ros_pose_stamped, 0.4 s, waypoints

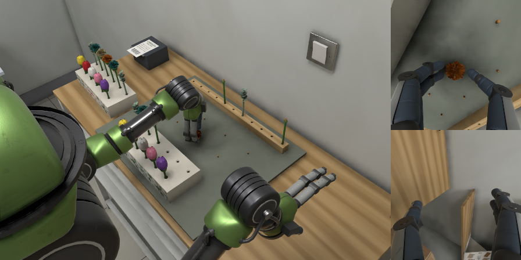R 521 -258 234, 88 -6 -47, 47 5 88, 126, tips 0 -75 146, 12 74 147, -12 74 147. L 581 233 43, 0 0 -100, 82 58 0, 43, tips 0 31 146, 12 -30 146, -12 -30 147. Base. Camera 103 -487 909, 39 59 -70, 78 -62 -8
right_pose: {position: {x: 0.5212, y: -0.2582, z: 0.2339}, orientation: {x: 0.603, y: 0.608, z: 0.337, w: 0.392}}
right_gripper: {position: 0.1261}
right_thumb: {thumb_x: 0.0000, thumb_y: -0.0749, thumb_z: 0.1456}
right_index: {index_x: 0.0115, index_y: 0.0737, index_z: 0.1467}
right_middle: {middle_x: -0.0115, middle_y: 0.0737, middle_z: 0.1467}
left_pose: {position: {x: 0.5812, y: 0.2332, z: 0.0429}, orientation: {x: -0.459, y: -0.888, z: 0.000, w: 0.002}}
left_gripper: {position: 0.0434}
left_thumb: {thumb_x: 0.0000, thumb_y: 0.0306, thumb_z: 0.1458}
left_index: {index_x: 0.0115, index_y: -0.0299, index_z: 0.1464}
left_middle: {middle_x: -0.0115, middle_y: -0.0300, middle_z: 0.1465}
base: {forward: 0.0000, left: 0.0000, turn_left: 0.000}

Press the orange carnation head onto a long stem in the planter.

right_pose: {position: {x: 0.5207, y: -0.2582, z: 0.2340}, orientation: {x: 0.605, y: 0.608, z: 0.337, w: 0.389}}
right_index: {index_x: 0.0115, index_y: 0.0736, index_z: 0.1468}
right_middle: {middle_x: -0.0115, middle_y: 0.0736, middle_z: 0.1468}
left_pose: {position: {x: 0.5812, y: 0.2331, z: 0.0390}, orientation: {x: -0.463, y: -0.886, z: 0.001, w: 0.002}}
left_gripper: {position: 0.0179}
left_thumb: {thumb_x: 0.0000, thumb_y: 0.0215, thumb_z: 0.1458}
left_index: {index_x: 0.0115, index_y: -0.0234, index_z: 0.1463}
left_middle: {middle_x: -0.0115, middle_y: -0.0225, middle_z: 0.1465}
base: {forward: -0.0001, left: 0.0004, turn_left: 0.000}
